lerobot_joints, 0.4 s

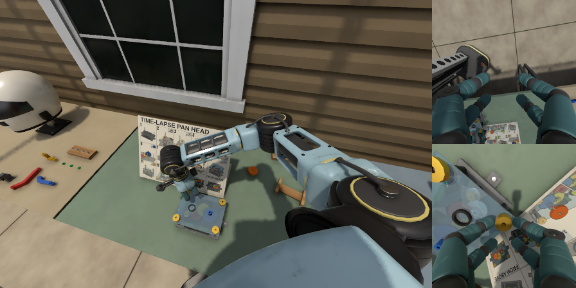R joints 70 28 -95 99 -112 86 -103, 414 -88 87, -1 -13 -99, 100 -4 -1, 23, tips 19 -20 131, 19 20 131, -19 19 131, -19 -18 131. L joints 96 120 -68 126 -75 113 44, 236 473 371, 0 0 -100, 82 57 0, 40, tips 19 28 131, 19 -28 131, -19 -28 131, -19 27 131. Torso joints 797. Base. Head -30 48. Camera 121 -38 675, 58 -34 -74, -50 -87 0
{"right_j1.pos": 69.6, "right_j2.pos": 27.9, "right_j3.pos": -94.9, "right_j4.pos": 99.3, "right_j5.pos": -111.7, "right_j6.pos": 86.2, "right_j7.pos": -103.4, "right_grip.pos": 21, "right_thumb_x.pos": 19.0, "right_thumb_y.pos": -20.0, "right_thumb_z.pos": 130.6, "right_index_x.pos": 18.6, "right_index_y.pos": 19.7, "right_index_z.pos": 130.7, "right_middle_x.pos": -18.6, "right_middle_y.pos": 18.9, "right_middle_z.pos": 130.9, "right_ring_x.pos": -18.6, "right_ring_y.pos": -18.2, "right_ring_z.pos": 130.7, "left_j1.pos": 95.9, "left_j2.pos": 119.7, "left_j3.pos": -67.6, "left_j4.pos": 126.2, "left_j5.pos": -75.4, "left_j6.pos": 113.4, "left_j7.pos": 43.9, "left_grip.pos": 36, "left_thumb_x.pos": 18.6, "left_thumb_y.pos": 28.1, "left_thumb_z.pos": 131.1, "left_index_x.pos": 18.6, "left_index_y.pos": -28.1, "left_index_z.pos": 131.3, "left_middle_x.pos": -18.6, "left_middle_y.pos": -28.1, "left_middle_z.pos": 131.3, "left_ring_x.pos": -18.6, "left_ring_y.pos": 27.5, "left_ring_z.pos": 131.2, "t1.pos": 796.5, "forward.pos": 0.0, "left.pos": 0.0, "turn_left.pos": 0.0, "pan.pos": -30.0, "tilt.pos": 48.0}

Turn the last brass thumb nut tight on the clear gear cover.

{"right_j1.pos": 67.7, "right_j2.pos": 28.0, "right_j3.pos": -92.4, "right_j4.pos": 98.6, "right_j5.pos": -110.6, "right_j6.pos": 87.8, "right_j7.pos": -86.0, "right_grip.pos": 13, "right_thumb_x.pos": 19.0, "right_thumb_y.pos": -14.4, "right_thumb_z.pos": 128.7, "right_index_x.pos": 18.6, "right_index_y.pos": 10.5, "right_index_z.pos": 127.8, "right_middle_x.pos": -18.6, "right_middle_y.pos": 9.2, "right_middle_z.pos": 127.9, "right_ring_x.pos": -18.6, "right_ring_y.pos": -9.4, "right_ring_z.pos": 127.6, "left_j1.pos": 95.9, "left_j2.pos": 119.7, "left_j3.pos": -67.6, "left_j4.pos": 126.2, "left_j5.pos": -75.4, "left_j6.pos": 113.4, "left_j7.pos": 43.9, "left_grip.pos": 36, "left_thumb_x.pos": 18.6, "left_thumb_y.pos": 27.8, "left_thumb_z.pos": 131.2, "left_index_x.pos": 18.6, "left_index_y.pos": -28.5, "left_index_z.pos": 131.3, "left_middle_x.pos": -18.6, "left_middle_y.pos": -28.5, "left_middle_z.pos": 131.3, "left_ring_x.pos": -18.6, "left_ring_y.pos": 28.6, "left_ring_z.pos": 131.3, "t1.pos": 796.5, "forward.pos": -0.2, "left.pos": 0.0, "turn_left.pos": 0.0, "pan.pos": -30.0, "tilt.pos": 48.0}
